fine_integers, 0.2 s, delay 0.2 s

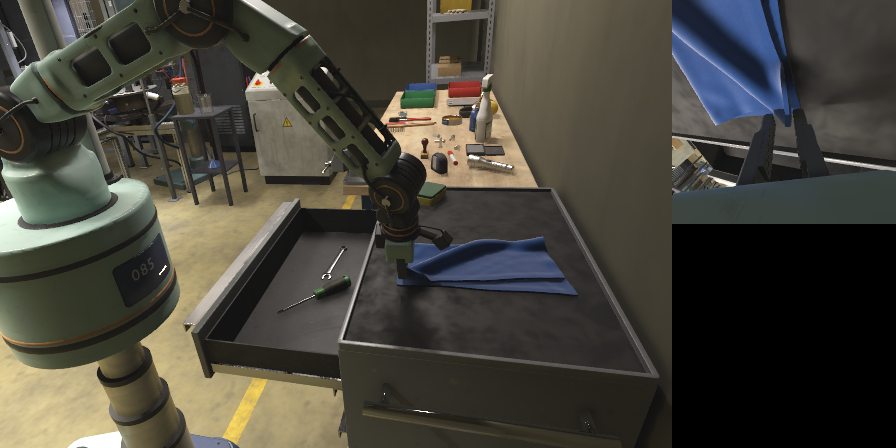R 665 103 983, 0 31 -95, 2 -95 -31, 20. Camera 734 -581 1452, -25 86 -46, 97 24 -8
66505,10294,98333,-28301,-281,-49,1966

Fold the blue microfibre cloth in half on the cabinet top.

74478,11218,104550,-29065,-431,-3356,1966
